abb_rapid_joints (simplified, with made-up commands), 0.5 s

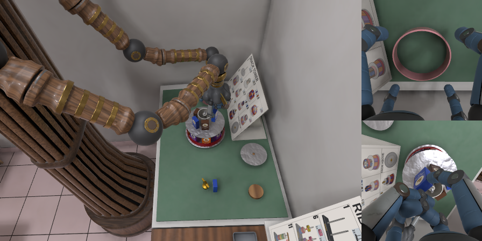R joints 11 50 -77 72 48 -88 -95, 682 57 270, -1 -1 -100, -88 47 1, 0, tips 0 20 149, 27 -1 180, 0 -24 108, -27 0 180. L joints 5 25 14 53 -6 -77 30, 685 376 72, 0 0 -100, -69 -72 0, 162, tips 0 91 179, 91 0 179, 0 -91 179, -91 0 179. Torso joints 685. Base. Camera 602 -698 1195, -8 60 -79, 100 1 -9
T_ROB_R: MoveAbsJ [11.4,49.7,-77.4,72.0,48.2,-88.3,-95.1], v10, fine, tool0;
T_ROB_R: g_MoveTo 0.0;
T_ROB_R: Set_thumb [0.0,19.6,148.6];
T_ROB_R: Set_index [27.4,-0.5,179.9];
T_ROB_R: Set_middle [0.0,-24.5,108.4];
T_ROB_R: Set_ring [-26.6,0.5,179.9];
T_ROB_L: MoveAbsJ [4.8,24.7,13.8,52.6,-6.0,-76.5,29.9], v10, fine, tool0;
T_ROB_L: g_MoveTo 162.0;
T_ROB_L: Set_thumb [0.0,90.9,179.2];
T_ROB_L: Set_index [91.3,0.2,179.1];
T_ROB_L: Set_middle [-0.1,-90.7,179.1];
T_ROB_L: Set_ring [-91.2,0.0,178.8];
Set_torso [685.4];
Set_base [0.0,0.0,0.0];

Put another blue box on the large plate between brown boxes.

T_ROB_R: MoveAbsJ [8.2,50.1,-76.0,69.1,48.1,-86.7,-93.6], v50, fine, tool0;
T_ROB_R: Set_thumb [0.0,27.7,137.9];
T_ROB_R: Set_index [12.4,-0.7,172.8];
T_ROB_R: Set_middle [0.0,-26.3,113.4];
T_ROB_R: Set_ring [-11.1,0.3,172.3];
T_ROB_L: Set_thumb [0.0,90.3,179.1];
T_ROB_L: Set_index [91.9,0.2,179.0];
T_ROB_L: Set_middle [-0.1,-91.0,179.1];
T_ROB_L: Set_ring [-91.6,0.0,178.8];
Set_base [0.1,0.1,0.0];
